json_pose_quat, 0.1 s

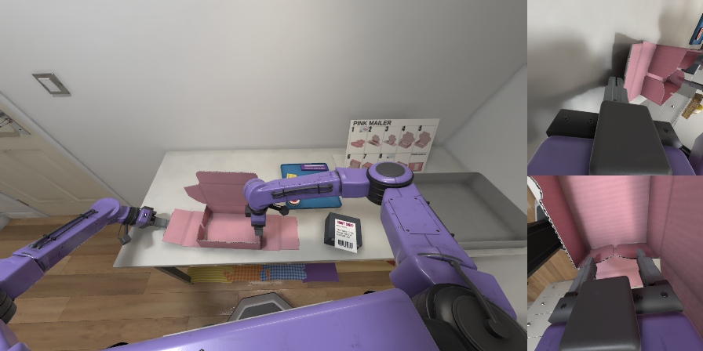R 417 -42 82, 1 0 -100, 99 -17 1, 73. L 496 331 27, -1 -67 -74, -19 -72 66, 1. Base. Head -9 50. Camera 123 -11 728, 63 -10 -77, -16 -99 0
{"right": {"position": [0.417, -0.042, 0.082], "rotation": [0.002, 0.763, 0.646, 0.004], "gripper": 0.073}, "left": {"position": [0.496, 0.331, 0.027], "rotation": [0.360, 0.928, -0.093, 0.030], "gripper": 0.001}, "base": [0.000, 0.000, 0.000], "head": [-0.163, 0.881]}

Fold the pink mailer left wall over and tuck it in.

{"right": {"position": [0.418, -0.044, 0.072], "rotation": [-0.001, 0.764, 0.645, 0.001], "gripper": 0.074}, "left": {"position": [0.492, 0.307, 0.030], "rotation": [0.443, 0.890, -0.101, -0.036], "gripper": 0.006}}
